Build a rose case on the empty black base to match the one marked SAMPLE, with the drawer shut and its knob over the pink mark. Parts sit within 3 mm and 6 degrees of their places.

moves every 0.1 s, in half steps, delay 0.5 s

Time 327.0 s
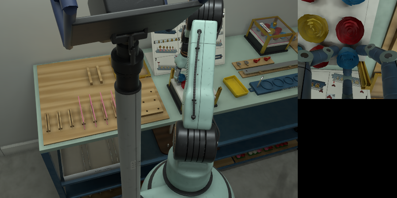C549 R557734491500600500401500515036t500474646i523513646m478513646e548609430

hold
Rt500499500
hold
R500496500
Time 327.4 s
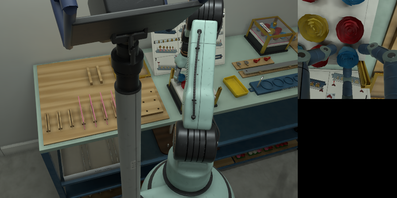C549 R557734491500600500401500515047t500469646i527516646m473516646e548609430

R500490500
R500484500
R501476499
R501466499
R501456499
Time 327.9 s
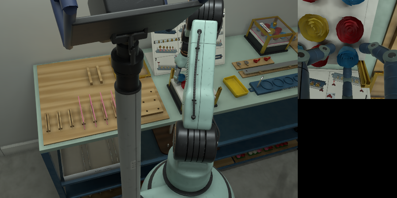C549 R557733491500600500401500515050t500467646i528516647m472516647e548609430

R499462499
R500480500
hold
hold
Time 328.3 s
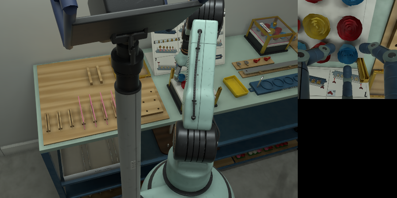C549 R557729491500600500401500516050t500467646i528516647m471516647e548606427

hold
R493490495t500501500m501500500
R485476492i499500500m501499500
R475468488500498500500t500504499i494497498m506497498
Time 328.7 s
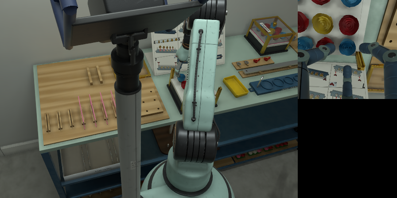C549 R557723490500600500401500516050t500467646i528516647m471516647e548604425

R463468483500494500500t500504500i495497500m504497500
R450478478500482500500t500501500i498499500m502499500
R442490475500472500500t500504499i495497498m506497498
R433498469500470500500t500504500i497498500m503498500
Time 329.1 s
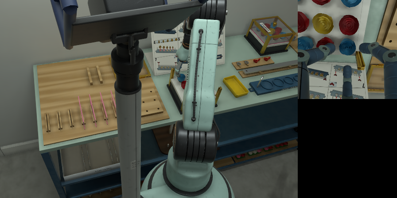C549 R557722490500600500401500516050t500467646i528516647m472517647e548603424

R431500466500470500500i497498501m503498501
R428500466499468501500t500503501i498499501m502499501
R425498465499470501500t500504500i497498500m504498500
R422498465500474500500t500504500i497498500m503498500
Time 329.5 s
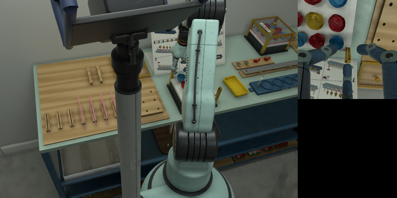C549 R547716486500600500400500506041t500471646i524514646m476514646e543598417

R419500465500478500500i496498499m504498499
R418504464499486501500t500506498i491495497m508495497
R415508464t500502500i497498499m503498499
R417512465t500500501i502501501m498501501
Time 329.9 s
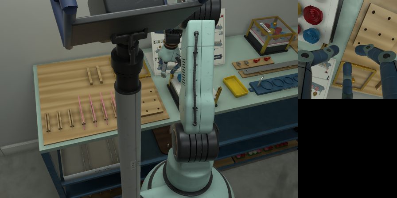C549 R534716479500600500401500486033t500475646i521512647m479512647e539596414

R417516465
R419520465
R422524465
R425530465
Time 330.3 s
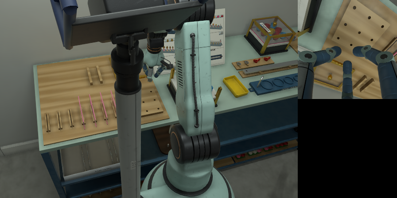C549 R517716471501600500405501470022t500480646i516509646m484509646e533594409

R429534467
R440540473
R453542481
R468540489
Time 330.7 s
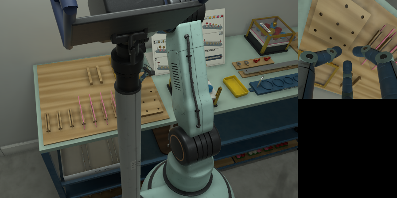C549 R499719463501600500405501470024t500480647i517510646m483510646e526595408

R480530493
R490516495
hold
hold
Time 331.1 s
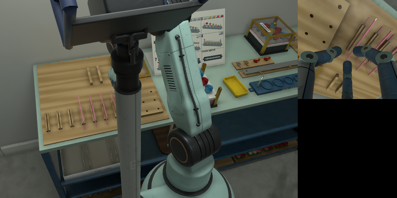C549 R484726456501600500405501470024t500480647i518510646m483510646e517598410

hold
R499510501
R497520500
R497524500
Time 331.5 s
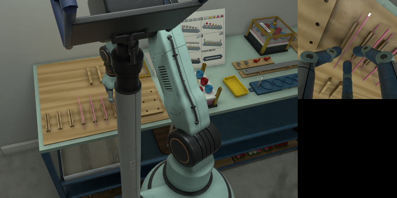C549 R479733454500600500405500470025t500480647i518510646m483510646e513602412

R499524499
R500524500501502501500
R499522499
R499518499
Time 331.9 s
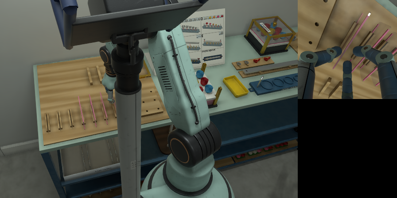C549 R478734454500600500405500470025t500480647i518510646m483510646e512603413

R500512500
R500510500
R500512500
hold
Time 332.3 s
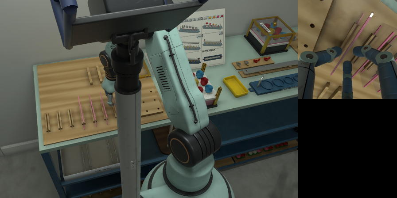C549 R478739454500600500404500470025t500480647i518510646m483510646e510605415

hold
hold
Rt500506500i496498500m504498500
R501500499
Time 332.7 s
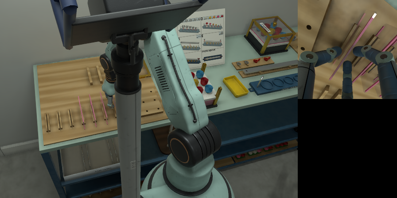C549 R478742454499600501404499471025t500480647i518510646m483510646e509607417

Rt500506500i496498500m504498500
Rt500506500i496497500m504497500
Rt500506500i496497500m504497500
Rt500506500i496497500m504497500
Rt500502500i495498500m505497500
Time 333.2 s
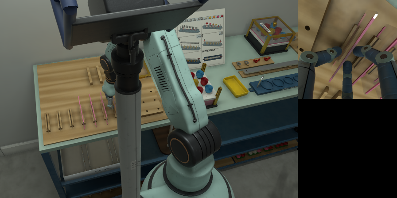C549 R478743454499600501404499471020t500483647i516509647m484509647e509608417

Rt500500499i500500499m505497499
Rm506496499
Rm506496499
Rt500510496i490494495m509494494
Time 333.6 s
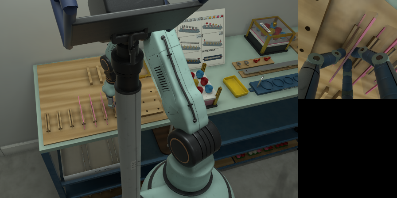C549 R478743453499600501404499471009t500490647i512507647m488507647e509608417

Rt500517491i481489489m517490487
Rt500522488i476486484m522486481
Ri480487486
Ri480487485m520486483
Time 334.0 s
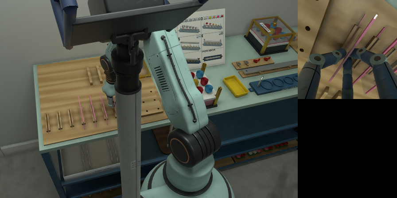C549 R478743453499600501404500471006t500489647i510506646m492505647e509608417

hold
Rt500519488
hold
hold
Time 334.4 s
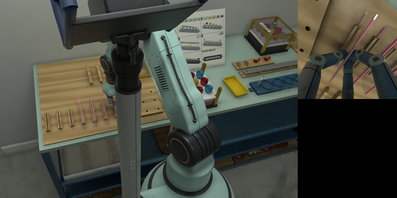C549 R478743453499600501404500471000t500491647i506505645m495505646e509608417

R500496500
R500492500i479487484
R500486500
R500482500
R500478500i480487485m519486484
R499474499
R499470499499500499500
R501464501m521486483
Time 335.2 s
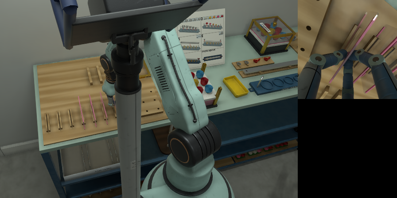C549 R478742454499600501404500471000t500492646i506505645m495505646e510607416

R506450503
R513434502
R529428506
R548430514
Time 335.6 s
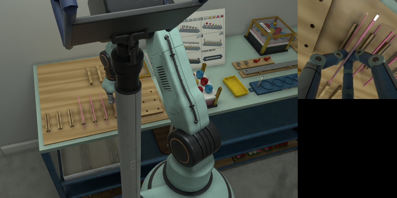C549 R478736453500600500404500471000t500492646i506505645m495505646e512603414

R567442520
R578456523
R584466524
R588472525501500499500
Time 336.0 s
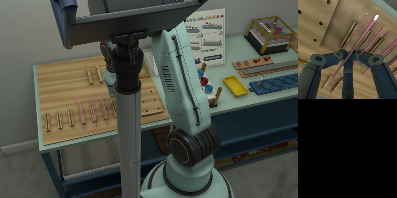C549 R481723454500600500404500471000t500492646i506505645m495505646e518597407

R591478525503498500500
R590482524503498500500
R591486523503500500500
R591490523
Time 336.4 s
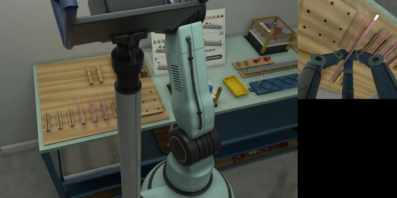C549 R495713458499600500404499471000t500492646i506505645m495505646e525592403

R592494524503500497500
R591498525503500497500
R591500528
R595500530501500499500
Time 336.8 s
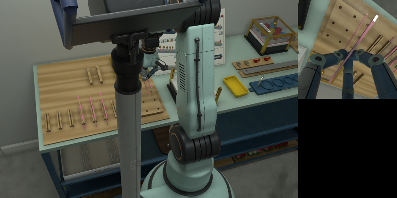C549 R517708465498600502405499470000t500492646i506505645m495505646e535589400

R594502528
R591500525
R592500527501500499500
R595498530
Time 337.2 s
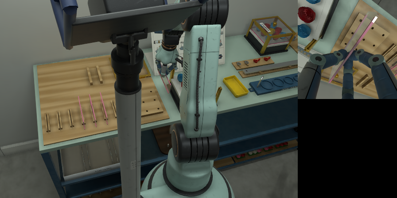C549 R537708470498600503405499470000t500492646i506505645m495505646e540589402

R594498528
R590498524501500499500
R590502524
R588504525501500499500
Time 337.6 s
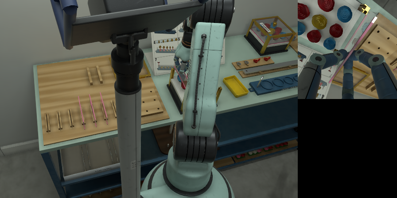C549 R554708476498600504405499470000t500492646i506505645m495505646e545591406

R580506525
R568508522
R545514513
R521518508
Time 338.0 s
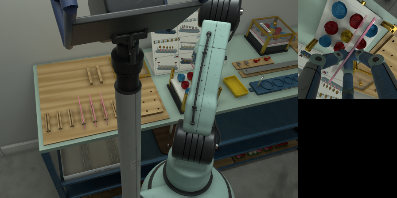C549 R575707482498600504405499470000t500492646i505505645m495505646e552594411

R508512503
hold
hold
hold
